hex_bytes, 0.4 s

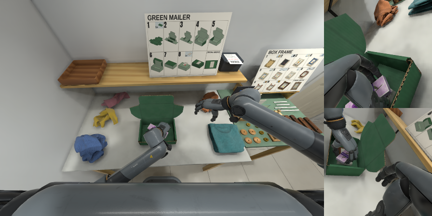R 239 509 332, 0 100 0, -80 0 60, 75, tips 17 1 124, 28 92 125, 6 92 125, -17 92 121. L 14 664 290, -5 100 7, -47 4 -88, 43, tips 16 -18 123, 26 -77 125, 6 -78 124, -15 -74 120. Base. Head 0 53. Camera 714, 0 80 60, 100 0 0

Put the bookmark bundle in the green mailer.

8008008008008008003918008008008008008008008008008008008008007FF7FA8008008008147FF81180080280180080080C8007FE7E280D800800800800800
